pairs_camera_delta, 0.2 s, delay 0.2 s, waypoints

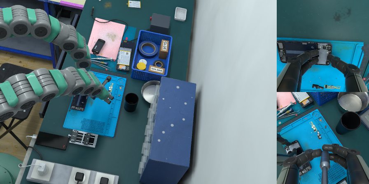R -164 18 1647, 14 21 97, 78 58 -24, 0, tips 0 -10 130, 12 6 131, -12 9 131. L -286 -29 1759, -13 54 83, 16 -81 56, 21, tips 0 19 146, 12 -18 147, -12 -18 147. Camera 1531, 13 -53 -84

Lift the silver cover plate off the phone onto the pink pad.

R: position x=+0 y=+0 z=+0 grip=+1 thumb thumb_x=+0 thumb_y=+2 thumb_z=-2 index index_x=+0 index_y=-2 index_z=-1 middle middle_x=+0 middle_y=-4 middle_z=-2 | L: position x=+0 y=+1 z=+1 rotation rx=-0.1 ry=-0.1 rz=-0.1 grip=-1 thumb thumb_x=+0 thumb_y=+0 thumb_z=+0 index index_x=+0 index_y=+0 index_z=+0 middle middle_x=+0 middle_y=+0 middle_z=+0
